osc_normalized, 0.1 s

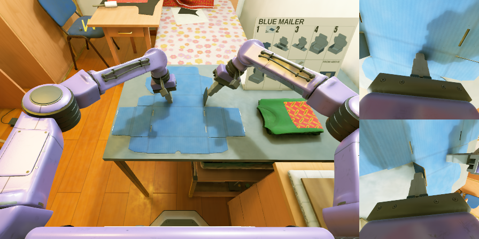R 619 -132 66, 0 50 -87, 0 87 50, 0. L 621 44 16, 0 -21 -98, 1 98 -21, 0. Base. Head 0 55. Camera 121 0 570, 58 0 -82, 0 -100 0

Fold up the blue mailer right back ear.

[0.000, 0.067, -0.023, 0.000, 0.000, 0.000, 1.00, 0.000, 0.000, 0.000, 0.000, 0.000, 0.000, 1.00, 0.000, 0.000, 0.000, 0.000, 0.000]
